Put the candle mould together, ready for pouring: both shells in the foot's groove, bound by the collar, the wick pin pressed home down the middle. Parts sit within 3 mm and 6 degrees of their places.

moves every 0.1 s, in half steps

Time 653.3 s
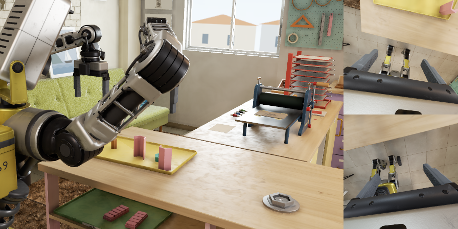C514 R490560510500600500589500454110e497520440 L432568573500600500589500454110e365537581

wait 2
B501500500
B502500500
B503500500
B504500500
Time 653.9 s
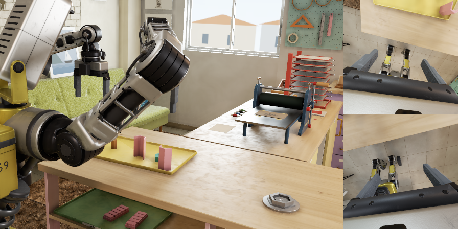C514 R490560511500600500589500454110e497520441 L433568574500600500589500454110e365537582

B505500500
B506500500
B507500500
B507500500
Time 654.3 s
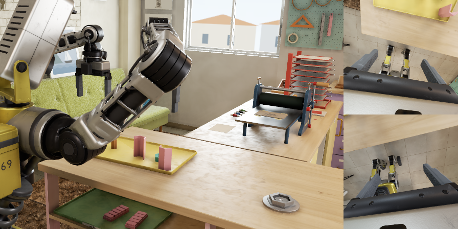C514 R491560513500600500589500454110e499520443 L434568576500600500589500454110e366537584

B508500500
B509500500
B509500500
B509500500
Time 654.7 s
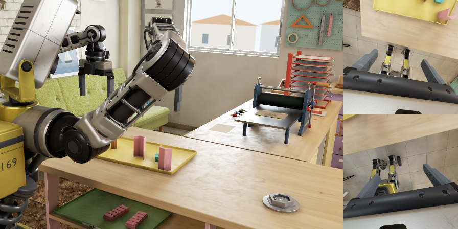C514 R493560517500600500589500454110e500520446 L436568579500600500589500454110e368537587

B510500500
B511500500
B511500500
B511500500
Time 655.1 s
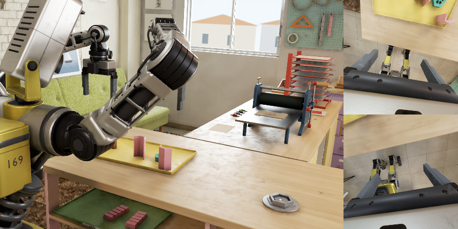C514 R495560521500600500589500454110e502520450 L438568583500600500589500454110e370537592

B511500500
B510500500
B510500500
B510500500
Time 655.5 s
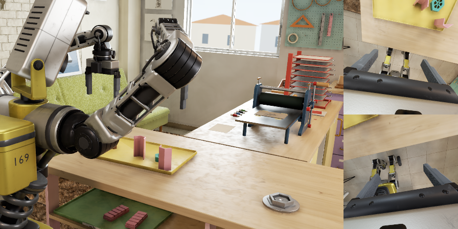C514 R497560525500600500589500454110e504520454 L440568587500600500589500454110e372537596

B510500500
B510500500
B509500500
B508500500
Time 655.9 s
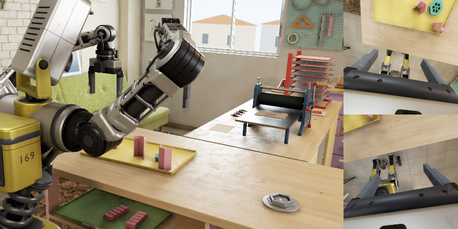C514 R499560528500600500589500454110e506520458 L442568591500600500589500454110e374537599

B508500500
B507500500
B506500500
B505500500
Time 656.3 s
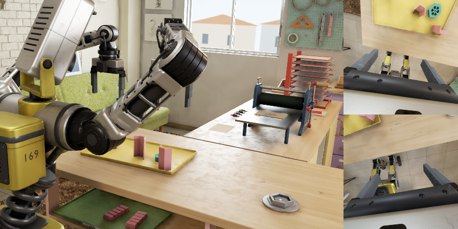C514 R500560531500600500589500454110e508520461 L443568594500600500589500454110e376537602

B505500500
B504500500
hold
B501500500
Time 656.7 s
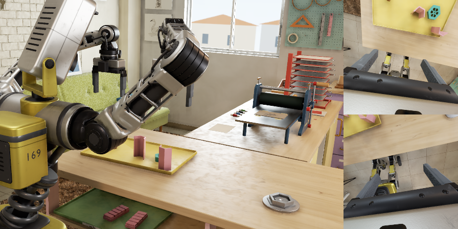C514 R501560533500600500589500454110e509520462 L444568595500600500589500454110e376537603

hold
hold
hold
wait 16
B500500501
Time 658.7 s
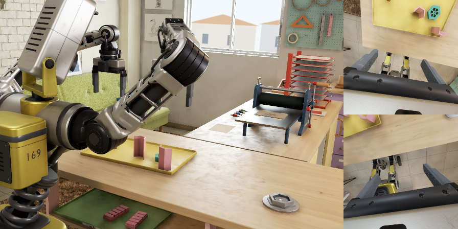C514 R501560533500600500589500454110e509520462 L444568595500600500589500454110e376537604

B500500507
B500500519
B500500532
L498500502 B500500544
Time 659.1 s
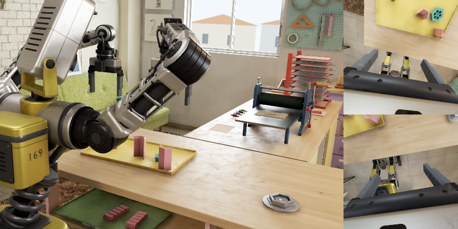C514 R500560538500600500591500458110e511520468 L439568597500600500591500459110e371537602

R500500502 B500500554
B500500562
R498500502 B500500569
L498500500 B500500574
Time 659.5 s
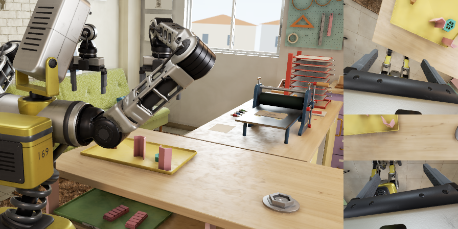C514 R491560554500600500597500476110e515520488 L421568602500600500597500476110e353537594

B500500576
R500500500 B500500576
B500500574
B500500570
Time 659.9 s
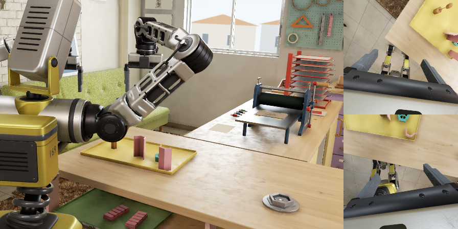C514 R477560573500600500600500498110e515520513 L398568603500600500600500499110e334537580

B500500564
B500500556
B500500546
L502500500 B500500534
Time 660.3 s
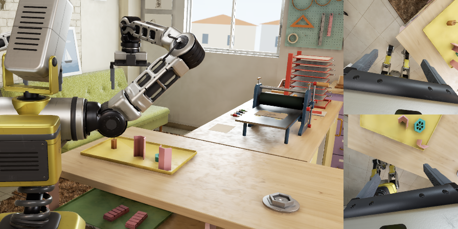C514 R464560584500600500599500516110e512520532 L380568600500600500599500516110e321537566

R502500498 B500500522
hold
L502500500
hold
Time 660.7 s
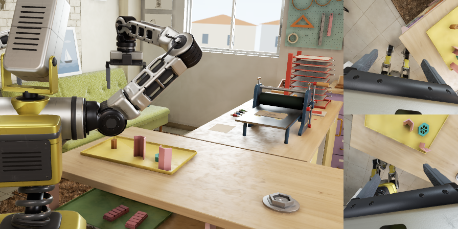C514 R461560586500600500598500520110e511520536 L377568599500600500598500520110e319537563

hold
hold
R502502500500504500500
R504504501500508500496
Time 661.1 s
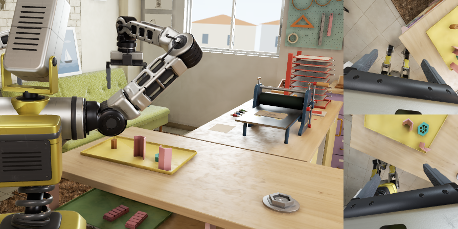C514 R461560586500600500598500517110e511520536 L377568599500600500598500520110e319537563

R508508500500514500500
R514514501500520500494
R520518502500528500500
R522522501500536500495
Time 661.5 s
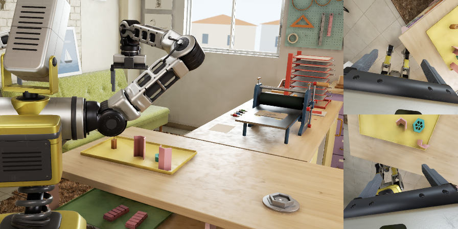C514 R465563586500600500600500500097e512521535 L377568599500600500598500520110e319537563

R522522501500538500500
R524524503500538500496
R524524503500538500500
R524522503500538500495
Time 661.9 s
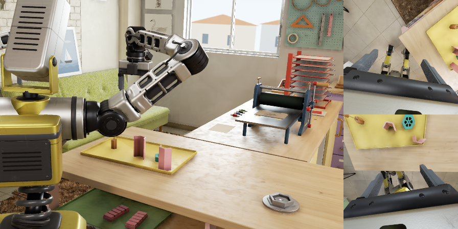C514 R470568587500600500596500471088e515524532 L377568599500600500598500520110e319537563

R524522501500538500500e504504482
R524524501500538500496
R524522501500538498500
R524522503500538500495
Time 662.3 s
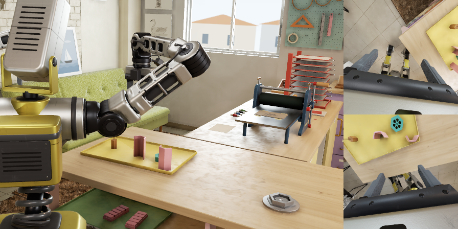C514 R475573587500600500583500445079e516525529 L377568599500600500598500520110e319537563

R524522503500538500500
R524522503500538500496
R524522501500538500500
R524522501500538498495e497494485
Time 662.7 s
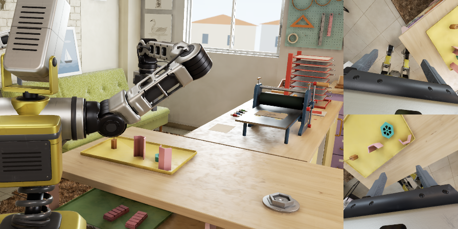C514 R480578588500600500564500423070e517527526 L377568599500600500598500520110e319537563

R524522503500538498500e495492487
R522524503500538500496e496494489
R524524503500538500500
R524522503500538500495
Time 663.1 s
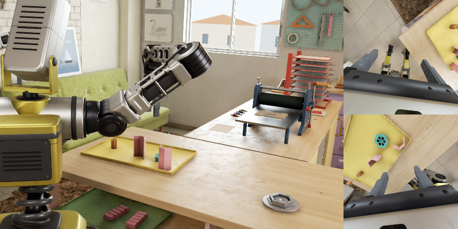C514 R485583588500600500539500408061e516525524 L377568599500600500598500520110e319537563

R524522501500538500500
R524522501500538500496
R524524503500538500500
R522526503500538498495
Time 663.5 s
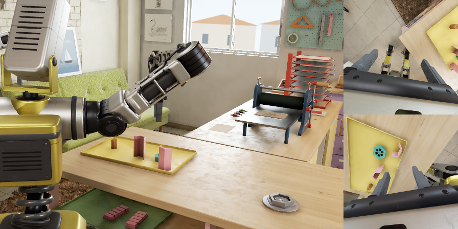C514 R491589589500600500511500401052e516525522 L377568599500600500598500520110e319537563

R520526502500538498500
R518526502500538500496
R518528502500538500500
R516530501500538500495
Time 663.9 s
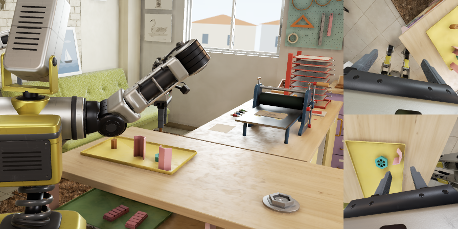C514 R495595589500600500482500402043e515523522 L377568599500600500598500520110e319537563

R510532500500538500500
R506532499500538500496e499500506
R504532499500538500500e511514506
R502534500500538500495e513516507
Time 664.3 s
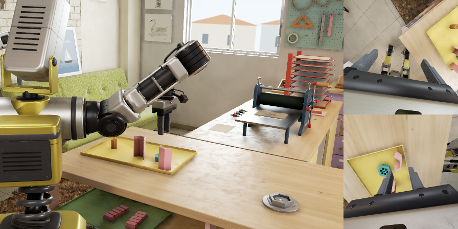C514 R496602589500600500455499411034e515524523 L377568599500600500598500520110e319537563

R502534500500538498500e504504511
R500532500500536498497e497496512
R498526500500526500500e498496510
R500520500500514500500e498498508
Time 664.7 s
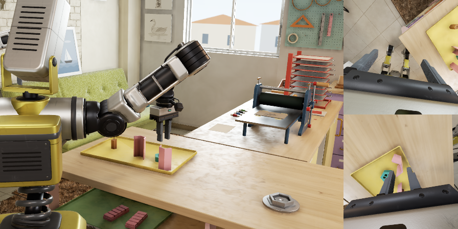C514 R496608589500600500436500423031e515524526 L377568599500600500598500520110e319537563

R500514500502506500500e501500506
R500508500e502500502
hold
R500502500
